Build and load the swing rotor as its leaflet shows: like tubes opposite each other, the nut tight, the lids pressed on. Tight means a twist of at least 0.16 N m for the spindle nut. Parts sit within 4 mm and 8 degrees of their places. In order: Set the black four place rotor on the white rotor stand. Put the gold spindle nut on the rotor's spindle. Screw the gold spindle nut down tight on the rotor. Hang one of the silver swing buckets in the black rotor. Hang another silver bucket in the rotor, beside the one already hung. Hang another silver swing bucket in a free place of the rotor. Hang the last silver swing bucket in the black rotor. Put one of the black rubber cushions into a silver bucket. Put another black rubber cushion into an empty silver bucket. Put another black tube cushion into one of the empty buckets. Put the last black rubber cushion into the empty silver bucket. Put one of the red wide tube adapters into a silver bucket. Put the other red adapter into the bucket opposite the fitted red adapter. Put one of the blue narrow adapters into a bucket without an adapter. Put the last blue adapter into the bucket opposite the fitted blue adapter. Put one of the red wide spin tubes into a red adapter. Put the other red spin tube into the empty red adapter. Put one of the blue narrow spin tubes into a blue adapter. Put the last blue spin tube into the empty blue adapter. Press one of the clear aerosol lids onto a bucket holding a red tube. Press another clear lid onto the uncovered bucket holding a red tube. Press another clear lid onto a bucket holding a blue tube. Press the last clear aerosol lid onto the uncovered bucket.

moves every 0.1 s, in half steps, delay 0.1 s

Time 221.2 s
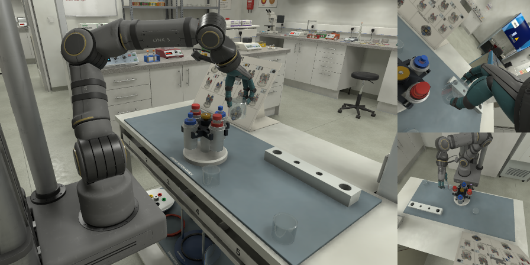C525 R524558434500600498583501555043t513511604i517566605m503566605e425529423

R445534531
R471546518501500502500
R488546507
R498530501
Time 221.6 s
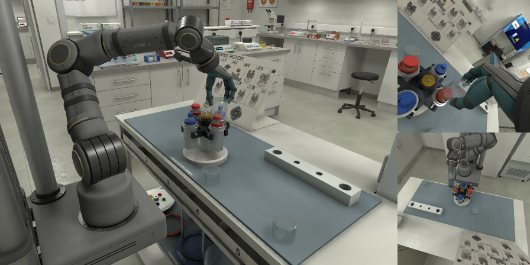C525 R514564439500600499583501555043t513511604i517566605m503566605e417534425

R502514499
Rt499520497m501491498
hold
hold
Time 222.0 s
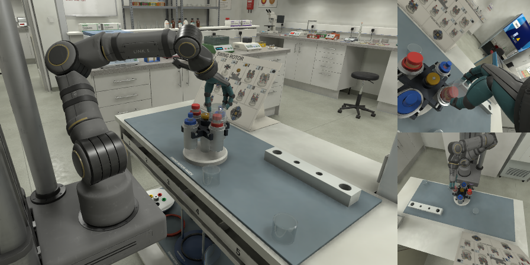C525 R514567439500600499583501555043t512511604i517566605m503566605e417534425

R503502500
R503508500497500500500
R503512500496500498500
R501512502496500498500
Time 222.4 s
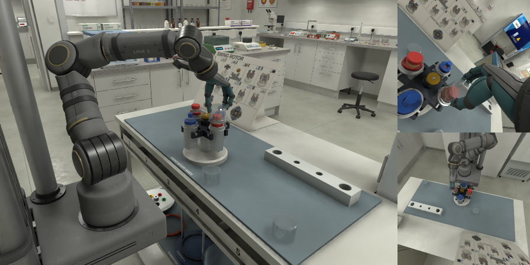C525 R514568439500600498583501555043t511510604i518566605m503566605e416535425

R501512502
R500512500
R502514499
R502514499t502521496
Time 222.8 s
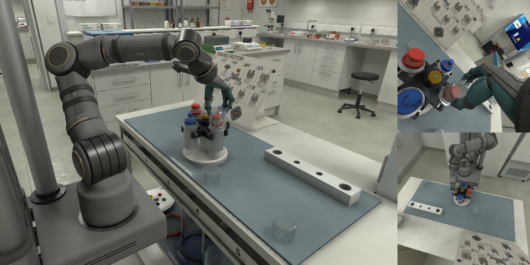C525 R514570440500600497583502555043t511510604i518566605m503566605e416536426

R503512500
R502512499
R502512499
R502514499
